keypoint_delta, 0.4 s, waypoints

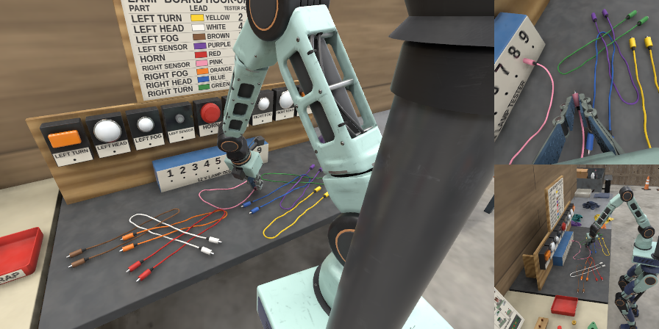R 25 516 718, 26 86 43, 86 0 -51, 12. Base. Camera 558, -1 52 86, 100 1 0

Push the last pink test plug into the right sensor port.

R519413515468500502451500528
